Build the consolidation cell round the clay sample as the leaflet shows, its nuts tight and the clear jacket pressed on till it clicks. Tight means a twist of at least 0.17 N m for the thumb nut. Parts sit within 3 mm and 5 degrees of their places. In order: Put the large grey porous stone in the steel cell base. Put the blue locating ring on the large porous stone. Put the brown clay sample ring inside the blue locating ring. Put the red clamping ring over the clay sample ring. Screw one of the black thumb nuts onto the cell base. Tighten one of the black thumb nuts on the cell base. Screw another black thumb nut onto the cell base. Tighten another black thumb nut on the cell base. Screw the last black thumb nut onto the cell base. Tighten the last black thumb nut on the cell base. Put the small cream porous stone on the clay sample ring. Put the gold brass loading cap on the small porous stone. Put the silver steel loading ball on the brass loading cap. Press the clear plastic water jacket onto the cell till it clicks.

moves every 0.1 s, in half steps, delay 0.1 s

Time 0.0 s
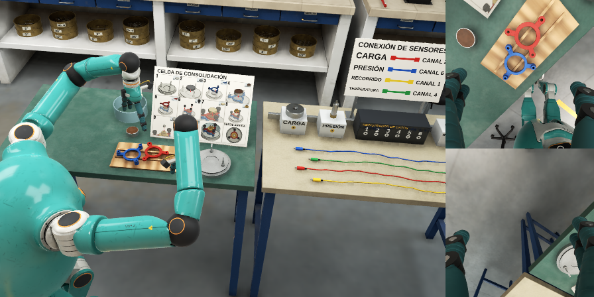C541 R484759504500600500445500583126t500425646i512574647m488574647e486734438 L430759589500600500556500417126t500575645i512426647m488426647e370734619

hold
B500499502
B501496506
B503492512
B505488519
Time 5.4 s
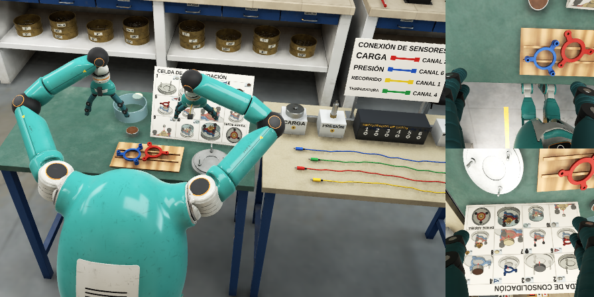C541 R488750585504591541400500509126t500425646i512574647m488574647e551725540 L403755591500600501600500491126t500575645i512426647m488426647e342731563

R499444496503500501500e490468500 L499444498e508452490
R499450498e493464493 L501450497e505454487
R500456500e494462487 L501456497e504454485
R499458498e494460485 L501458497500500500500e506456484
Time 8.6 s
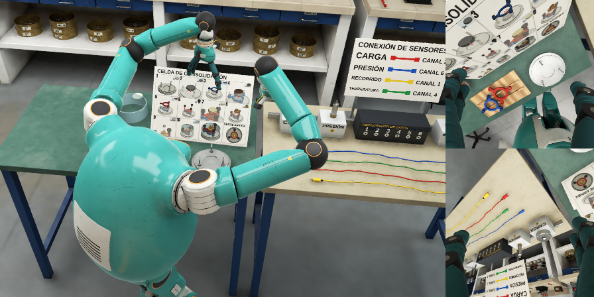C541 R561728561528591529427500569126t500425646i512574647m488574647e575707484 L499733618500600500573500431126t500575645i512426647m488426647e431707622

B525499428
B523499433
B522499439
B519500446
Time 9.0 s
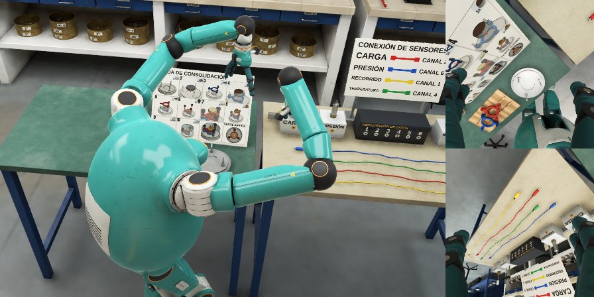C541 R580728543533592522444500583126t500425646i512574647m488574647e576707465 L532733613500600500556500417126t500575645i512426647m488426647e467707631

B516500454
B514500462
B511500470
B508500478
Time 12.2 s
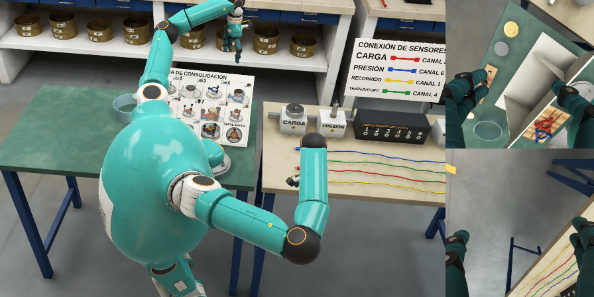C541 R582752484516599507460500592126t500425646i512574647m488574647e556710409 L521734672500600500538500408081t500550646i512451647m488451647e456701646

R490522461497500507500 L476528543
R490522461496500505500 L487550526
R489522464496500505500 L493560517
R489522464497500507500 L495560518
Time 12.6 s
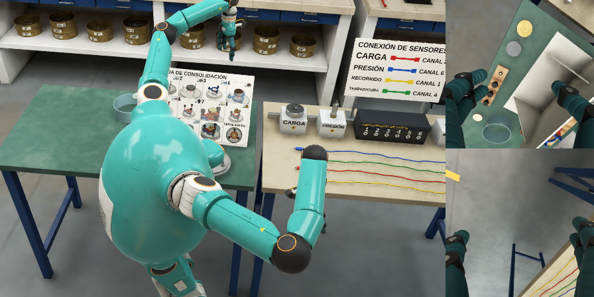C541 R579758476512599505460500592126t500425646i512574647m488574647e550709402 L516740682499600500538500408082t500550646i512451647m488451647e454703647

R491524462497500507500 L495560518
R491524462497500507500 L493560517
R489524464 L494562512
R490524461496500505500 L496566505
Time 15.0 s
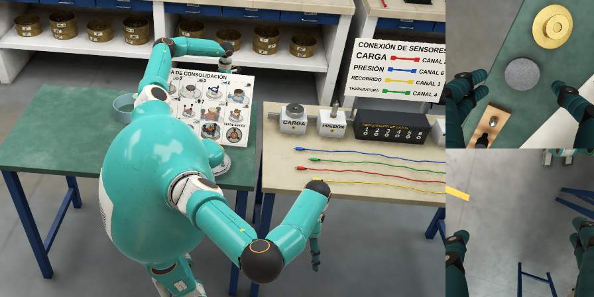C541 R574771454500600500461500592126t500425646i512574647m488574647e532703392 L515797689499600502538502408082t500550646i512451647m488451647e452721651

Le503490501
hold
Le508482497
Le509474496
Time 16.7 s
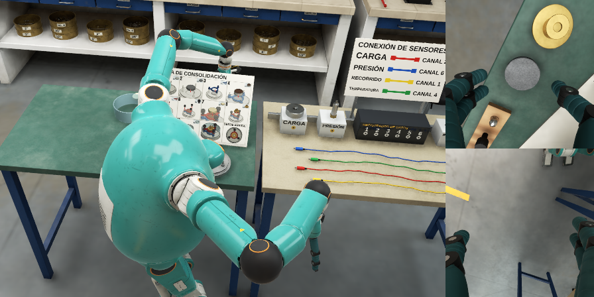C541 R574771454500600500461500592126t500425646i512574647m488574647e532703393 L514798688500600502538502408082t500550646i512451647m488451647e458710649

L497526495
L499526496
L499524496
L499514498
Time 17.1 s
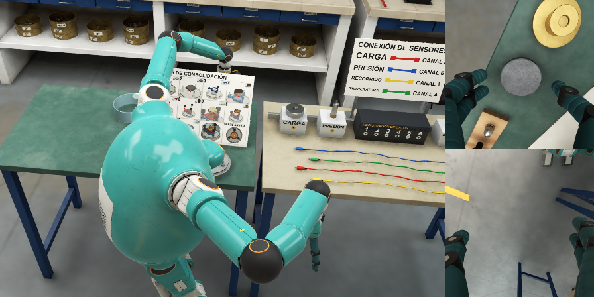C541 R574771454500600500461500592126t500425646i512574647m488574647e532703393 L514804687499600502538502408082t500550646i512451647m488451647e459712649

hold
hold
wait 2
L499502498
L499504498
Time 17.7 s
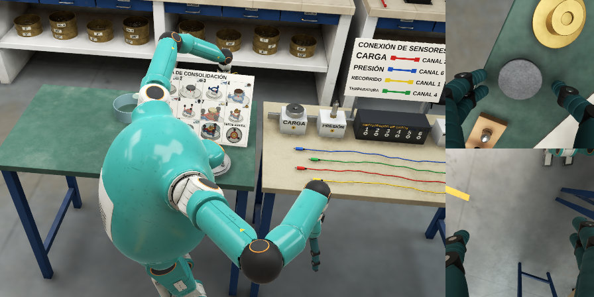C541 R574771454500600500461500592126t500425646i512574647m488574647e532703393 L514806687500600502538502408082t500550646i512451647m488451647e459713649

L498506501
L500506500
L500504500
L500504500
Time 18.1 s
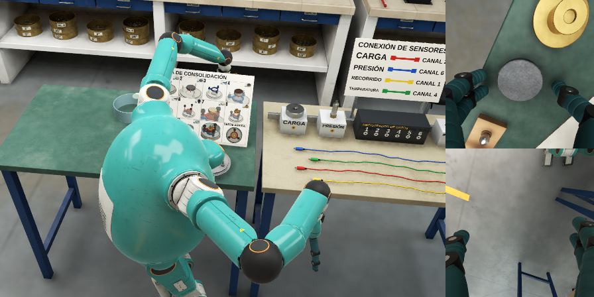C541 R574771454500600500461500592126t500425646i512574647m488574647e532703393 L514807687500600502538502408082t500550646i512451647m488451647e459713649

L501504502
L503504501
L502506499
L500506500
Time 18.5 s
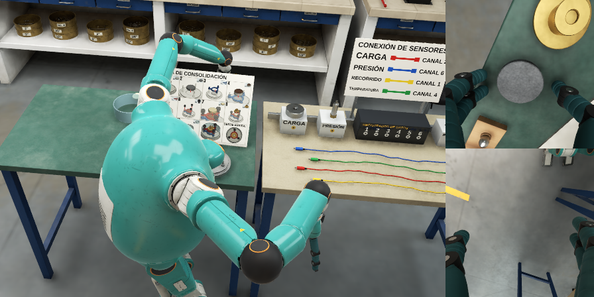C541 R574771454500600500461500592126t500425646i512574647m488574647e532703393 L514808687500600502538502408082t500550646i512451647m488451647e459714649

L500500500
hold
L500500500
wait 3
L498500501t500494500i500503500m500503500
Li500504500m500504500
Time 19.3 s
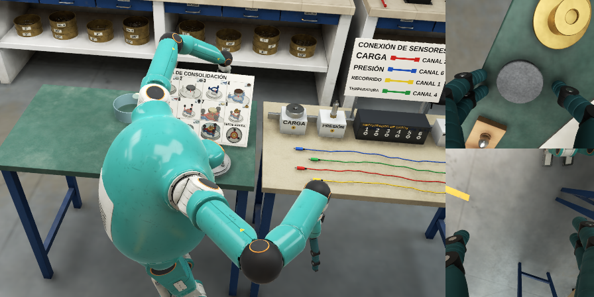C541 R574771454500600500461500592126t500425646i512574647m488574647e532703393 L514808687500600502538502408082t500550646i512451647m488451647e459714649

hold
Li500504500m500504500
Li500504500m500504500
Li500504500m500504500
Lt500498500i500504500m500505500
Lt500496500i500505500m500505500
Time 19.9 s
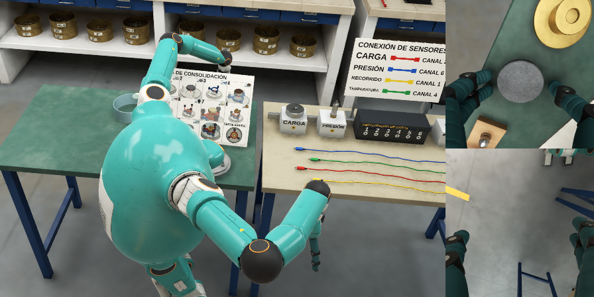C541 R574771454500600500461500592126t500425646i512574647m488574647e532703393 L513808687500600502538502408070t500545646i512458647m488458647e459714649

Lt500496500i500505500m500505500
Lt500495500i500505500m500505500
Lt500495500i500505500m500505500
Lt500495500i500505500m500505500
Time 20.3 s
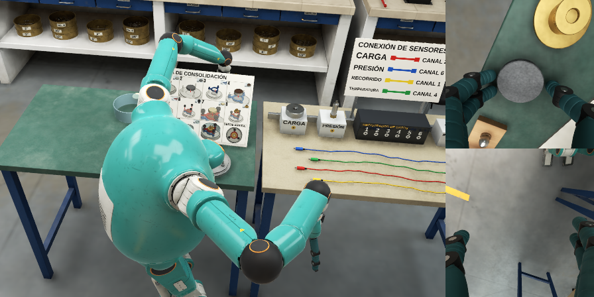C541 R574771454500600500461500592126t500425646i512574647m488574647e532703393 L513808687500600502538502408061t500541646i512463647m488463647e459714649

Lt500495500i500505500m500505500
Lt500495500i500505500m500505500
Lt500499500i500500499m500506500
Lt500498499i500502499m500502499
L500502500t500492499i500506499m500505499
Lt500487498i500510499m500508498
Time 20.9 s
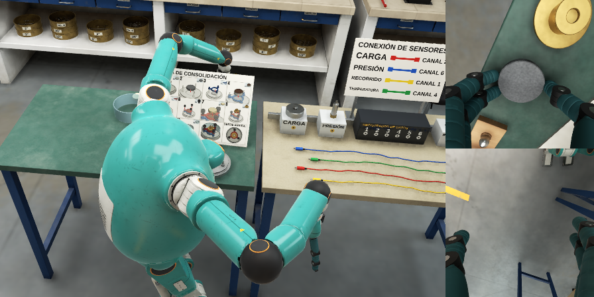C541 R574771454500600500461500592126t500425646i512574647m488574647e532703393 L513808687500600502538502408054t500538645i512467646m488468647e459714649

Lt500485497i500511498m500510498
Lt500485497i500511498m500510498
Lm500511498
Li500512498
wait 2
L500494500
L498488501
L500486500
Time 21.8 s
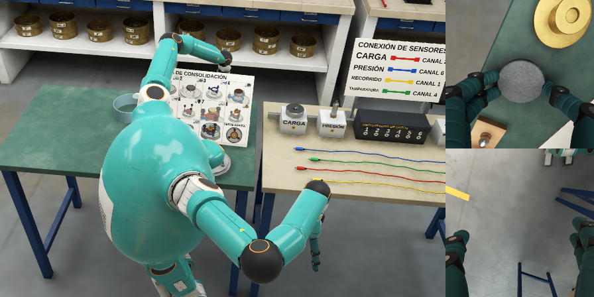C541 R574771454500600500461500592126t500425646i512574647m488574647e532703393 L513807687499600502538502408051t500537645i512467647m488469647e459714649

L500486500
L500486500
L501486502
L501486502
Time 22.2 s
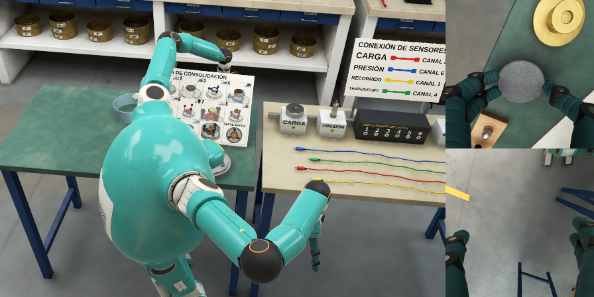C541 R574771454500600500461500592126t500425646i512574647m488574647e532703393 L513804687500600502538502408051t500537645i512467647m488469647e458712649

L500486500
hold
hold
L500500500
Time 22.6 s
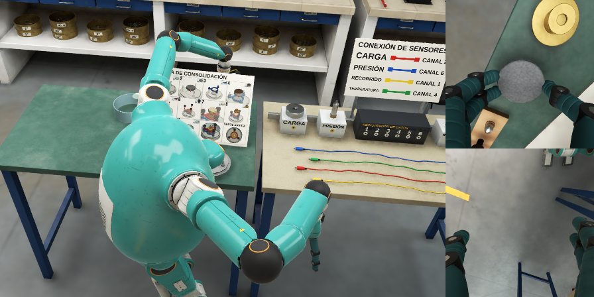C541 R574771454500600500461500592126t500425646i512574647m488574647e532703393 L513802687500600502538502408051t500537645i512467647m488469647e457711649

hold
L500494500
L500472500
L500446500
L501434497
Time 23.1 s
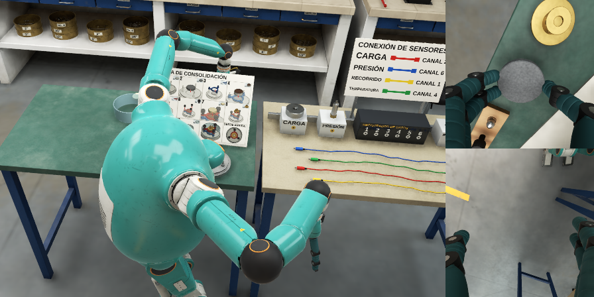C541 R574771454500600500461500592126t500425646i512574647m488574647e532703393 L513798687500600502538502408051t500537645i512467647m488469647e456711649

L501434497
L501436497
L502436499
L502436499
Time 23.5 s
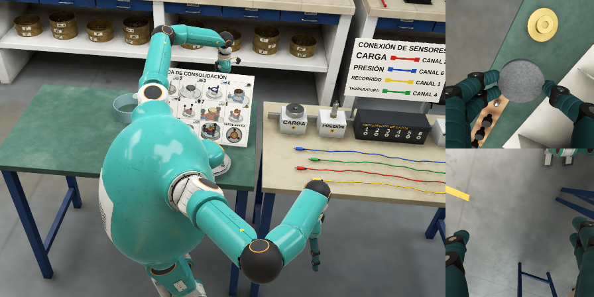C541 R574771454500600500461500592126t500425646i512574647m488574647e532703393 L514783687500600502538502408051t500537645i512467647m488469647e452706648

L500434500
L502434499e498478494
L503434498
L501434497
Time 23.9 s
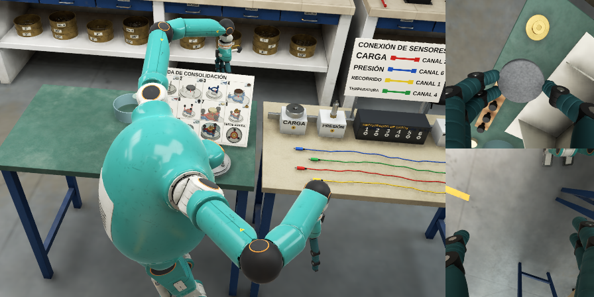C541 R574771454499600500461500592126t500425646i512574647m488574647e532703393 L514769687500600502538502408051t500537645i512467647m488469647e451702647

L499432498
L499436498
L502436496
L508438487
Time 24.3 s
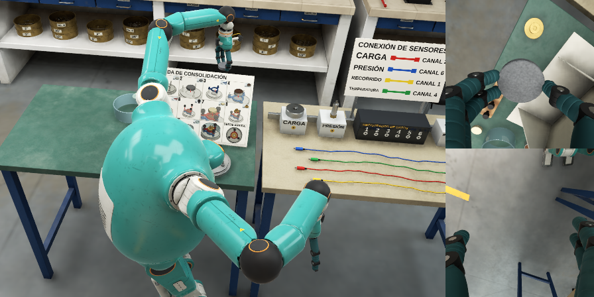C541 R574771454500600500461500592126t500425646i512574647m488574647e532703393 L514754686500600502539502408051t500537645i512467647m488469647e450699646

L511442478
L510442476
L509442474
L509444474e510476490
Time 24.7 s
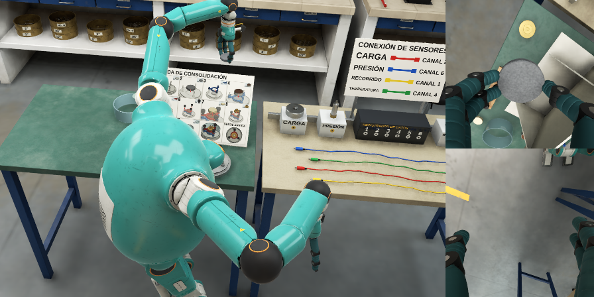C541 R574771454500600500461500592126t500425646i512574647m488574647e532703393 L516741682500600502538502408051t500537645i512467647m488469647e452696645

L512448472
L524466457
L536494439499502503500
L540498431
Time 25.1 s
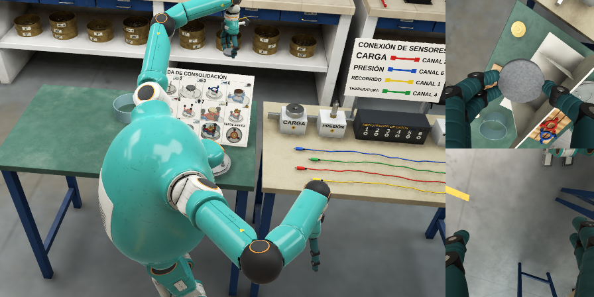C541 R574771454499600500461500592126t500425646i512574647m488574647e533703392 L520733673499600502538502408051t500537645i512467647m488469647e454691643

L537496431500504500500
L536496432
L537498433499504498500e519484492
L539498434
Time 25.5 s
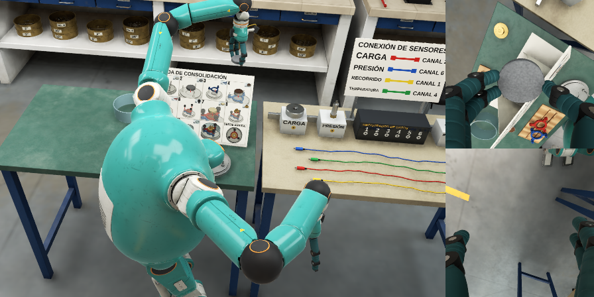C541 R574771454500600500461500592126t500425646i512574647m488574647e532703392 L528732658499600502536502407051t500537645i512467647m488469647e457690642

L538498432498502501500
L536496432500502500500
L536500432500504500500
L537500431
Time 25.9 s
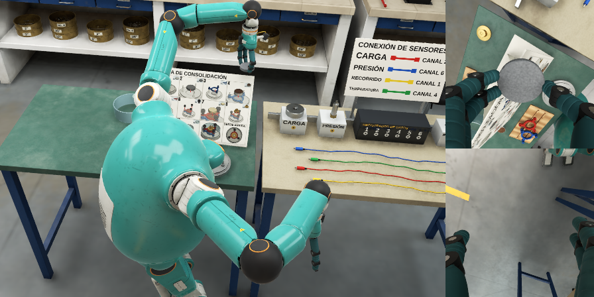C541 R574771454500600500461500592126t500425646i512574647m488574647e532703393 L536732644499600502534503406051t500537645i512467647m488469647e462687640

L538500432499502498500
L534504433499504498500e532484483
L527510433498504501500
L524514430498504501500
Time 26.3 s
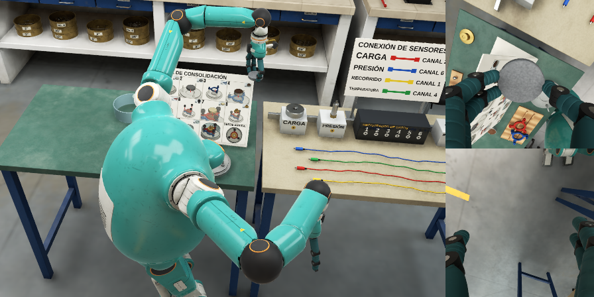C541 R574771454500600500461500592126t500425646i512574647m488574647e532703393 L544732629499600502532502405051t500537645i512467647m488469647e470684636

L526516429500504500500
L527516430499504498500
L527516430499504498500
L527516430500504500500e538490474
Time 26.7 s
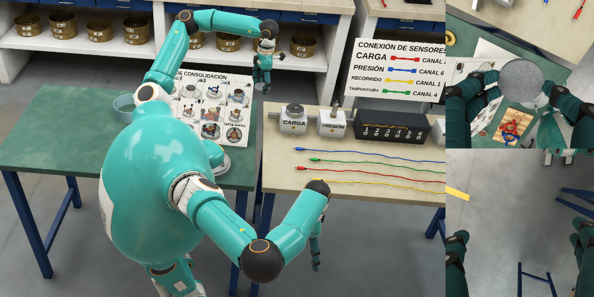C541 R574771454500600500461500592126t500425646i512574647m488574647e532703393 L550736613499600502529502404051t500537645i512467647m488469647e477683633

L524516430500504500500
L524514430500504500500
L524520430498504501500
L526514431499504498500
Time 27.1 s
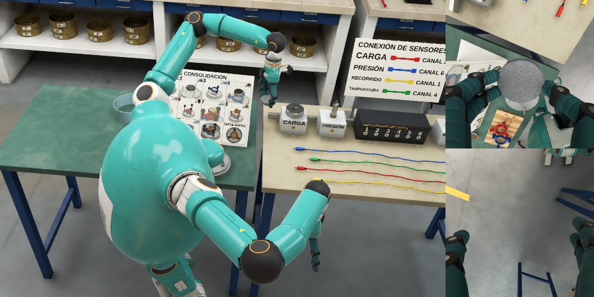C541 R574771454499600500461500592126t500425646i512574647m488574647e533703392 L555740597499600502526503403051t500537645i512467647m488470647e486681627

L527514430499504498500e541492464
L528514427500504500500
L526512431500504500500
L517504457
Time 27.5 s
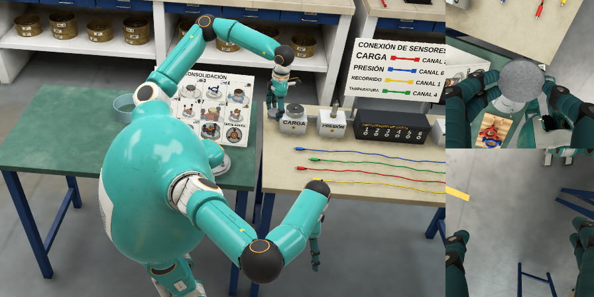C541 R574771454500600500461500592126t500425646i512574647m488574647e533703393 L561743582499600502523502403051t500537645i512467647m488470647e496680619

hold
hold
hold
B500500501
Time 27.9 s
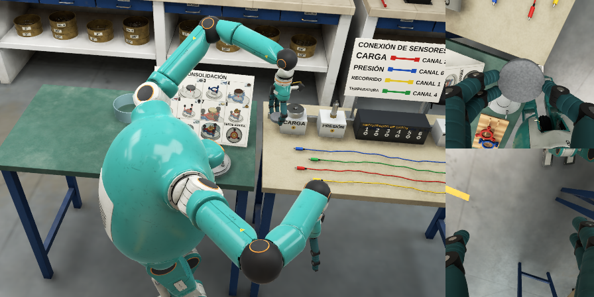C541 R574771454500600500461500592126t500425646i512574647m488574647e532703392 L562743579499600502522502403051t500537645i512467647m488470647e499680616

B496500507
B489500520
B482500534
B475499547
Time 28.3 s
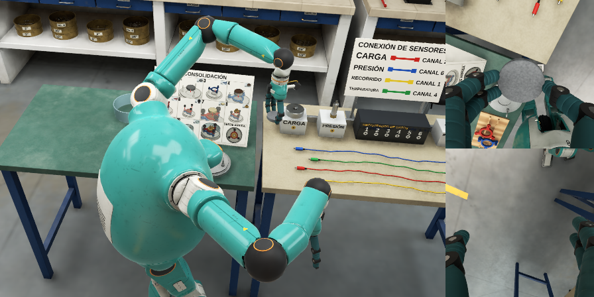C541 R574772457499600500457500590126t500425646i512574647m488574647e534703393 L557744581499600502526502403051t500537645i512467647m488470647e494680616

B469499558
B465499566
B462498571
B461498573
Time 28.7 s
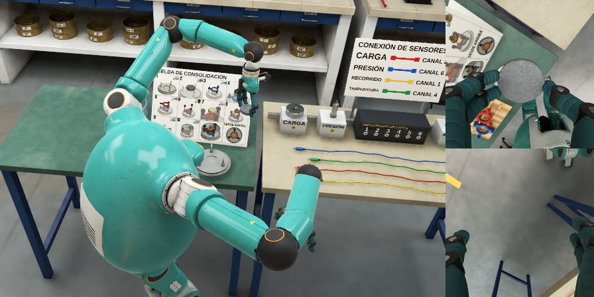C541 R569771471499600500441500581126t500425646i512574647m488574647e542703401 L531743590499600502543502410051t500537645i512467647m488470647e465680614

B462498572
B464498568
B468498562
B473499553
